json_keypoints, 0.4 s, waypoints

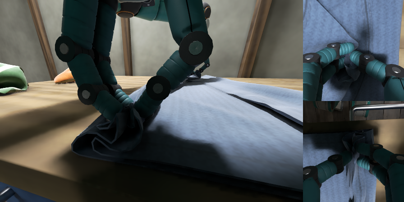R 240 89 849, -13 -3 -99, -22 98 0, 5, tips 0 -10 143, 12 12 145, -12 12 145. L 755 51 852, 34 -8 -94, 19 -97 15, 0, tips 0 3 140, 12 -7 144, -12 -10 145. Base. Head 25 18. Camera 171 39 878, 86 40 -31, 42 -91 0
{"right": {"points": [256.1, 91.9, 968.2, 243.2, 76.4, 849.2, 237.7, 100.7, 849.3], "thumb": [0.0, -10.4, 142.7], "index": [11.5, 11.5, 145.0], "middle": [-11.5, 11.8, 145.3]}, "left": {"points": [713.7, 60.5, 964.6, 756.9, 41.6, 853.8, 753.1, 61.0, 850.8], "thumb": [0.0, 2.6, 140.2], "index": [11.5, -7.0, 143.7], "middle": [-11.5, -9.7, 144.6]}, "base": [0.0, 0.0, 0.000], "head": [0.436, 0.313]}

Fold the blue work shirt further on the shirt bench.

{"right": {"points": [259.5, 77.9, 990.6, 250.1, 46.7, 871.7, 237.5, 102.4, 871.7], "thumb": [0.0, -30.6, 145.6], "index": [11.5, 29.3, 146.5], "middle": [-11.5, 29.3, 146.7]}, "left": {"points": [713.7, 60.3, 964.7, 756.9, 41.5, 853.9, 753.2, 60.9, 850.9], "thumb": [0.0, -15.5, 128.6], "index": [11.5, 9.5, 135.3], "middle": [-11.5, 9.9, 135.1]}, "base": [0.0, -0.1, 0.000], "head": [0.434, 0.313]}
